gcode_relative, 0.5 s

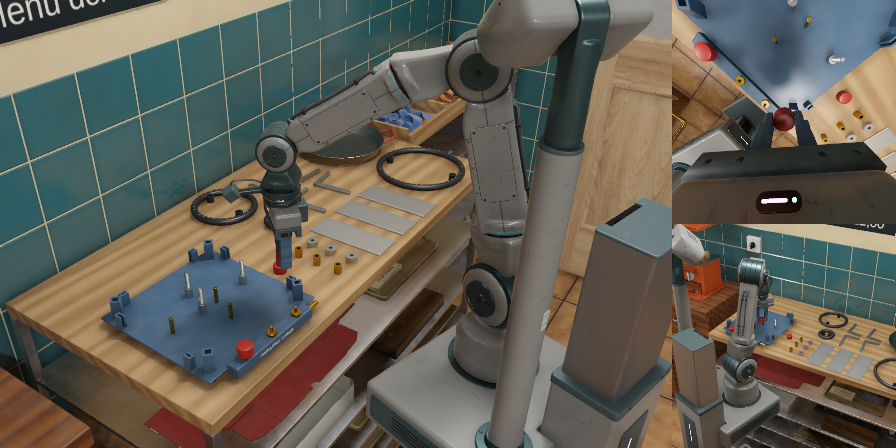R 394 222 135, 0 1 -100, 91 -42 0, 29. Base. Camera -450 825 845, 64 -56 -53, -66 -76 0

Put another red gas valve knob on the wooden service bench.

G91 G1 X56.4 Y-75.7 Z-55.6 A-0.1 B-0.1 C-4.1 S20.6
